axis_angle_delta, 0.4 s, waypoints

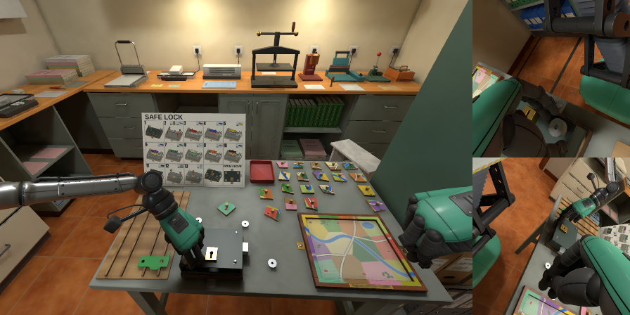R 296 -260 1082, 0 0 -100, -3 100 0, 0, tips 15 59 118, 22 44 122, 5 40 120, -10 42 57, -21 42 51. L 356 170 880, 1 -1 -100, 50 86 0, 34, tips 15 -22 125, 23 -72 125, 7 -71 125, -10 -40 66, -21 -39 59. Base. Head 6 34. Camera 110 10 1397, 80 9 -60, 11 -99 -1

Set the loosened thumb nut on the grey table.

right position: 0.0 0.0 0.0; rotation: 0.32 0.51 0.80 0.2; thumb: 0.2 0.5 -0.3; index: -0.1 -0.3 -0.1; middle: 0.0 0.1 0.0; ring: 0.1 0.1 0.0; little: 0.0 0.0 0.0
left position: 0.0 0.0 0.0; rotation: 0.01 0.00 -1.00 45.0; gripper: 3.4; thumb: 0.0 0.0 0.0; index: 0.0 0.0 0.0; middle: 0.0 0.0 0.0; ring: 0.0 0.0 0.0; little: 0.0 -0.1 -0.1
base: 0.0 0.0 0.0
